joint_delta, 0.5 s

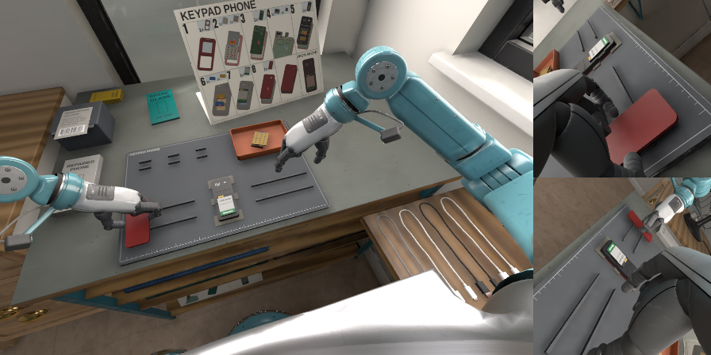R joints 47 47 -32 118 86 -84 -40, 419 -173 100, 11 0 -99, 0 100 0, 51, tips 15 1 124, 15 92 125, 6 43 74. L joints 53 55 -56 107 93 -67 -49, 423 196 14, 0 0 -100, -3 100 0, 31, tips 16 -15 108, 16 -78 108, 6 -44 74. Torso joints 296. Base. Camera 142 -20 481, 56 -16 -81, -28 -96 0

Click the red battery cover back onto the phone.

R500500500500500500500499t501500500i500500500m500500500 L499500500502498501502494t501496499i500506500m500500500
